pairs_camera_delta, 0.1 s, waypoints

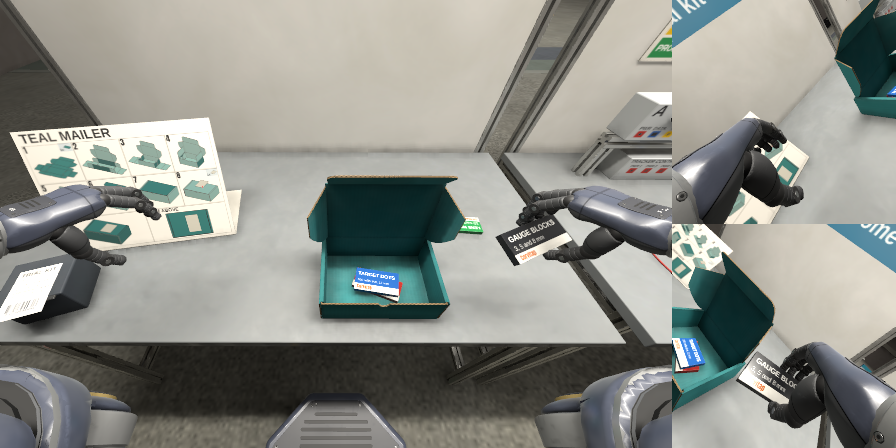R 330 20 398, -14 38 91, -39 -87 30, 47, tips 15 16 124, 21 78 125, 4 78 125, -13 78 121, -28 75 110. L -328 18 399, 15 39 91, -40 87 -30, 68, tips 15 -5 124, 21 -88 125, 4 -89 125, -12 -89 122, -27 -89 109. Base. Head 0 49. Camera 1400, 0 -66 -75

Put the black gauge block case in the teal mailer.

R: position x=+1 y=+0 z=+1 rotation rx=-0.3 ry=-0.3 rz=+0.1 grip=-14 thumb thumb_x=+0 thumb_y=+23 thumb_z=-5 index index_x=+0 index_y=-14 index_z=-2 middle middle_x=+0 middle_y=-6 middle_z=-1 ring ring_x=+0 ring_y=-3 ring_z=+0 little little_x=+0 little_y=+0 little_z=+0 | L: position x=+1 y=+0 z=+0 rotation rx=-0.1 ry=+0.0 rz=+0.0 grip=+1 thumb thumb_x=+0 thumb_y=+1 thumb_z=+0 index index_x=+0 index_y=-1 index_z=+0 middle middle_x=+0 middle_y=-1 middle_z=+0 little little_x=+0 little_y=-2 little_z=+0 | base forward=-87 left=-36 turn_left=+0.1 | head pan=-0.1 tilt=+0.0
